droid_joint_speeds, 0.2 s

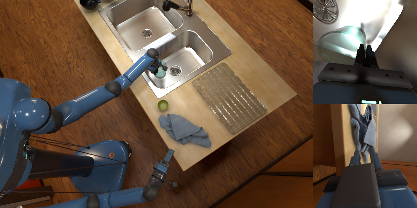R joints -25 33 79 55 -63 -143, 621 219 993, 25 92 -31, 8 30 95, 30. L joints 60 52 40 0 -93 90, 398 758 828, 0 0 -100, -50 -86 1, 8. Torso joints 603. Camera 651 130 2061, -15 30 -94, 97 22 -8

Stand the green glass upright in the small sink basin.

[0.00, 0.00, -0.01, 0.00, 0.00, 0.00, 0.68, 0.00, 0.01, -0.11, 0.00, 0.09, 0.00, 1.00, 0.000]
